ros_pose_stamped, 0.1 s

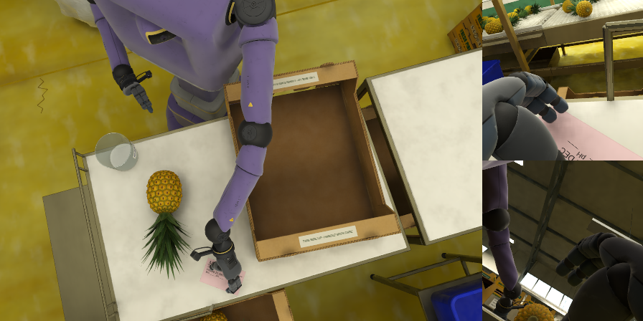R 326 24 21, 47 87 -13, 6 11 99, 58, tips 17 4 105, 26 77 107, 7 77 107. L 682 513 21, 45 -8 -89, -29 -96 -6, 67, tips 17 1 106, 26 -82 107, 7 -82 107. Camera 530 497 1228, -16 -9 -98, -49 87 0
right_pose: {position: {x: 0.3261, y: 0.0237, z: 0.0209}, orientation: {x: 0.184, y: 0.729, z: 0.640, w: 0.161}}
right_gripper: {position: 0.0579}
right_thumb: {thumb_x: 0.0168, thumb_y: 0.0037, thumb_z: 0.1053}
right_index: {index_x: 0.0263, index_y: 0.0772, index_z: 0.1067}
right_middle: {middle_x: 0.0072, middle_y: 0.0772, middle_z: 0.1067}
left_pose: {position: {x: 0.6825, y: 0.5126, z: 0.0209}, orientation: {x: 0.960, y: -0.149, z: 0.236, w: 0.005}}
left_gripper: {position: 0.0673}
left_thumb: {thumb_x: 0.0168, thumb_y: 0.0012, thumb_z: 0.1060}
left_index: {index_x: 0.0263, index_y: -0.0818, index_z: 0.1067}
left_middle: {middle_x: 0.0072, middle_y: -0.0818, middle_z: 0.1067}

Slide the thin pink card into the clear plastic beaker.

right_pose: {position: {x: 0.3263, y: 0.0235, z: 0.0208}, orientation: {x: 0.184, y: 0.729, z: 0.640, w: 0.160}}
right_gripper: {position: 0.0581}
right_thumb: {thumb_x: 0.0170, thumb_y: 0.0037, thumb_z: 0.1053}
right_index: {index_x: 0.0263, index_y: 0.0777, index_z: 0.1067}
right_middle: {middle_x: 0.0072, middle_y: 0.0777, middle_z: 0.1067}
left_pose: {position: {x: 0.6826, y: 0.5126, z: 0.0150}, orientation: {x: 0.960, y: -0.149, z: 0.236, w: 0.005}}
left_gripper: {position: 0.0675}
left_thumb: {thumb_x: 0.0170, thumb_y: 0.0014, thumb_z: 0.1060}
left_index: {index_x: 0.0263, index_y: -0.0824, index_z: 0.1067}
left_middle: {middle_x: 0.0072, middle_y: -0.0824, middle_z: 0.1067}
